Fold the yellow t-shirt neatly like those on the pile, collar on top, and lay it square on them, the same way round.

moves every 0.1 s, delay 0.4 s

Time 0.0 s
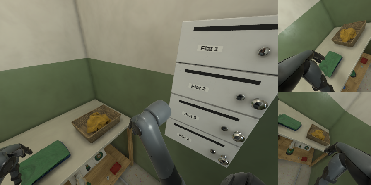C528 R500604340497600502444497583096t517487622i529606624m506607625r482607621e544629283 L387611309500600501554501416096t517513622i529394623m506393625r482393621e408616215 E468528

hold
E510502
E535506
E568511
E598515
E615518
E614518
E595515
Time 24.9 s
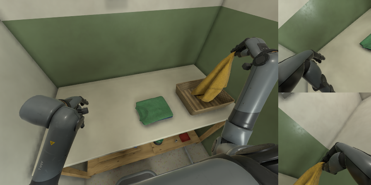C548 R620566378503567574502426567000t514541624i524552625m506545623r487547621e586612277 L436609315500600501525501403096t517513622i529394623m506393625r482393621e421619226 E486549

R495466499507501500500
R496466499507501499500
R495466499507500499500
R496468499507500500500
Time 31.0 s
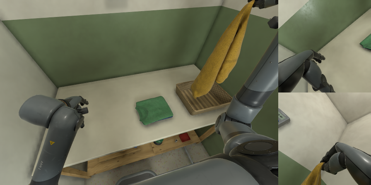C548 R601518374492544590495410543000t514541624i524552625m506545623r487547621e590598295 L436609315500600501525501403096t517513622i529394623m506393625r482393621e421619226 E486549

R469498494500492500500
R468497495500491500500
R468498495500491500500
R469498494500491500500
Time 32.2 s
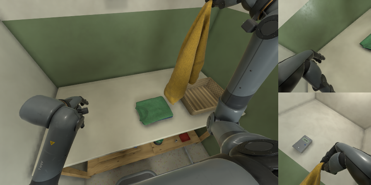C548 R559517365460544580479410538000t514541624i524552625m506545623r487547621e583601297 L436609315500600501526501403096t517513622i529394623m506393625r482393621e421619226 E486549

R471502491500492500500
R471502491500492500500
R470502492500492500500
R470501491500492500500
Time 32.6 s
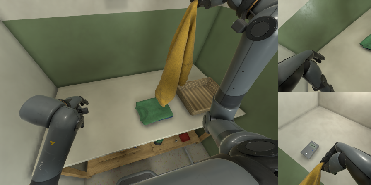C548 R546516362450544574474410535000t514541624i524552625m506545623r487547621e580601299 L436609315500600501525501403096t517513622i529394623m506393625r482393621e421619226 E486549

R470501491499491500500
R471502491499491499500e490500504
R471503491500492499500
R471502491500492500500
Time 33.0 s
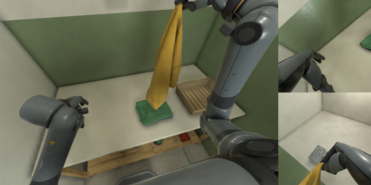C548 R533517358441544568469410532000t514541624i524552625m506545623r487547621e577601300 L436609315500600501525501403096t517513622i529394623m506393625r482393621e421619226 E486549

R470502491500492500500
R471503490500492500500
R471502490499492500500
R471500491499492500500
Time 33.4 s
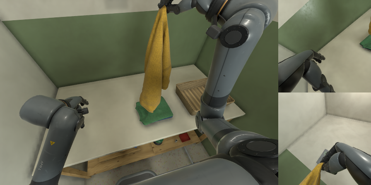C548 R520519354434545560465411529000t514541624i524552625m506545623r487547621e573602301 L436610315500600501525501403096t517513622i529394623m506393625r482393621e421619226 E486549

R472500492500492500500
R472502492500492500500e487499505
R471502492500492500500
R470503492500492500500
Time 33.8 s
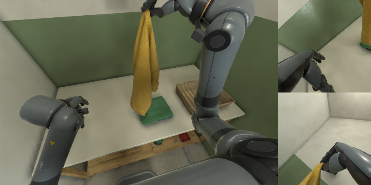C548 R507520349427546551461411525000t514541624i524552625m506545623r487547621e569602303 L436610315500600501525501403096t517513622i529394623m506393625r482393621e421619226 E486549

R472503492500492499500
R484502495
R495501498500498500500
hold
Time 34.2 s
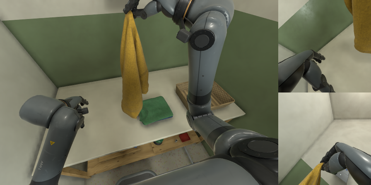C548 R494520345422546542458411520000t514541624i524552625m506545623r487547621e564601305 L436609315500600501526501403096t517513622i529394623m506393625r482393621e421619226 E486549

hold
hold
hold
hold
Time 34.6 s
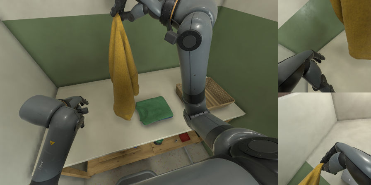C548 R487521343419547536456412517000t514541624i524552625m506545623r487547621e562600306 L436609315500600501525501403096t517513622i529394623m506393625r482393621e422619226 E486549

E503497
E520483
E543465
E557454
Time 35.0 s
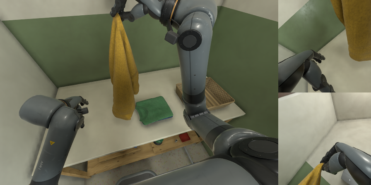C548 R487521343419547535456412517000t514541624i524552625m506545623r487547621e562600306 L436609315500600501525501403096t517513622i529394623m506393625r482393621e421619226 E486549

E551460
hold
hold
hold
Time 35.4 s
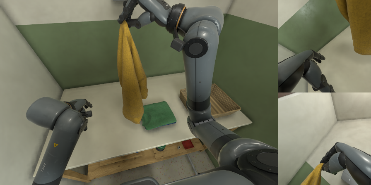C546 R492522343421547539457412519000t514541624i524552625m506545623r487547621e565601303 L440610317500600501521501402096t517513622i529394623m506393625r482393621e421620229 E488547

hold
hold
hold
hold
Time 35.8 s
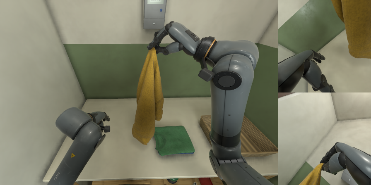C537 R514525341430547554461412527000t514541624i524552625m506545623r487547621e578604287 L458613326500600501502501400096t517513622i529394623m506393625r482393621e423623244 E500538

hold
hold
hold
hold
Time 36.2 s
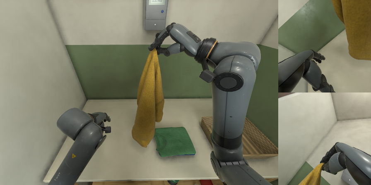C537 R515525341430547554462412527000t514541624i524552625m506545623r487547621e579604287 L459613326500600501501501400096t517513622i529394623m506393625r482393621e423623244 E500537

hold
hold
hold
hold
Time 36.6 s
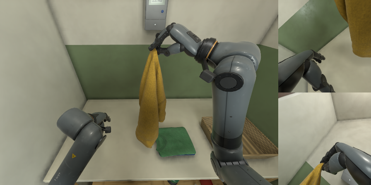C537 R515525341430547554462412527000t514541624i524552625m506545623r487547621e579604287 L459613326500600501501501400096t517513622i529394623m506393625r482393621e423623244 E500537

hold
hold
hold
hold
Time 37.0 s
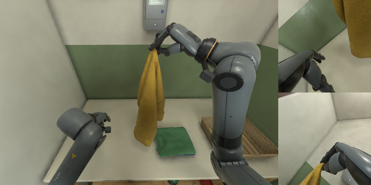C537 R515525341430547554462412527000t514541624i524552625m506545623r487547621e579604287 L459613326500600501501501400096t517513622i529394623m506393625r482393621e423623244 E500537

hold
hold
hold
hold
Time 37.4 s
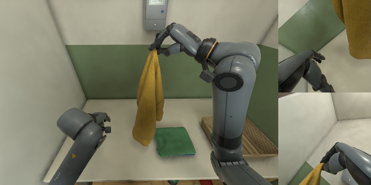C537 R515525341430547554462412527000t514541624i524552625m506545623r487547621e579604287 L459613326500600501501501400096t517513622i529394623m506393625r482393621e423623244 E500537

hold
hold
hold
hold
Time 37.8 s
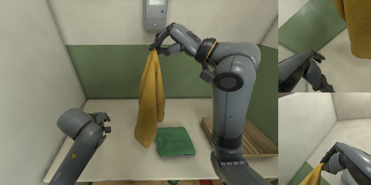C537 R515525341430547554462412527000t514541624i524552625m506545623r487547621e579604287 L459613326500600501501501400096t517513622i529394623m506393625r482393621e423623244 E500537

hold
hold
hold
hold
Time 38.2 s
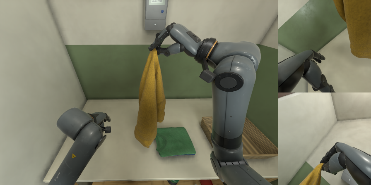C537 R515525341430547554462412527000t514541624i524552625m506545623r487547621e579604287 L459613326500600501501501400096t517513622i529394623m506393625r482393621e423623244 E500537

hold
hold
hold
hold
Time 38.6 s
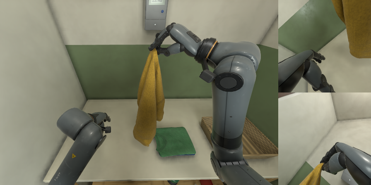C537 R515525341430547554462412527000t514541624i524552625m506545623r487547621e579604287 L459613326500600501501501400096t517513622i529394623m506393625r482393621e423623244 E500537

hold
hold
hold
hold
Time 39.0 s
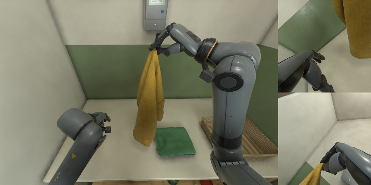C537 R515525341430547554462412527000t514541624i524552625m506545623r487547621e579604287 L459613326500600501501501400096t517513622i529394623m506393625r482393621e423623244 E500537

hold
hold
hold
hold
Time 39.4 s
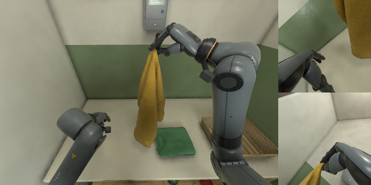C537 R515525341430547554462412527000t514541624i524552625m506545623r487547621e579604287 L459613326500600501501501400096t517513622i529394623m506393625r482393621e423623244 E500537

hold
hold
hold
hold
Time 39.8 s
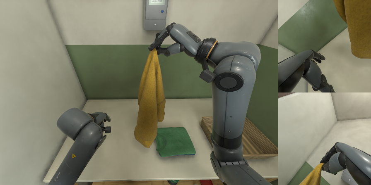C537 R515525341430547554462412527000t514541624i524552625m506545623r487547621e579604287 L459613326500600501501501400096t517513622i529394623m506393625r482393621e423623244 E500537

hold
hold
R491506513500499501500 L484502499500498500500e514506487
R483513527501498502500 L467505498500496500500e527510477
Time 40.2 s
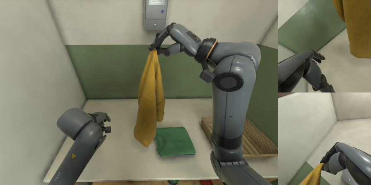C537 R515525341430547554462412527000t514541624i524552625m506545623r487547621e579604287 L459613326500600501501501400096t517513622i529394623m506393625r482393621e423623244 E500537

R479516532501498502500 L461507497500495500500e529509477
R478515533501498502500 L460506496500495500500e523506483
R479514532502498502500 L461505497500495501500
R480514531502498502500 L461505497500495501500
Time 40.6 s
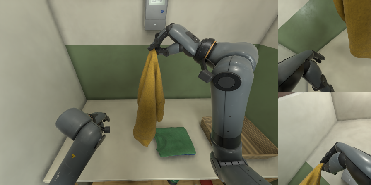C537 R513526344430547554462412527000t514541624i524552625m506545623r487547621e577605287 L456614326500600501502501400096t517513622i529394623m506393625r482393621e425625242 E500537

R479515530502498502500 L461504497500495501500e489498491
R479516530502498502500 L461503498500495500500
R480516531501498502500 L461503498500495500500
R480516532501498502500 L463504497500495500500
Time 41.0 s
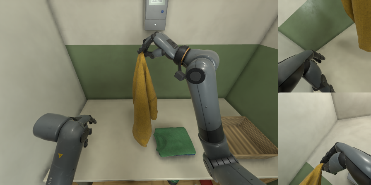C537 R504533358427544552464410524000t514541624i524552625m506545623r487547621e572605288 L439616325501600501509501400096t517513622i529394623m506393625r482393621e434627234 E500537

R475513527 L477503498500497501500
R469509522e490488511
R467507519
R467507518e489485512
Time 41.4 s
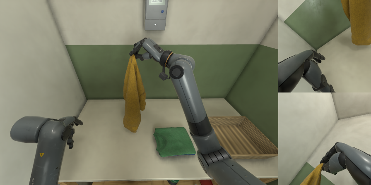C537 R495540371424540550465409521000t514541624i524552625m506545623r487547621e568604291 L422618324501600501517500401096t517513622i529394623m506393625r482393621e431627231 E500537

R465507519e490483514
R464507520e490479515
R465508520e488477515
R466507520e488474515
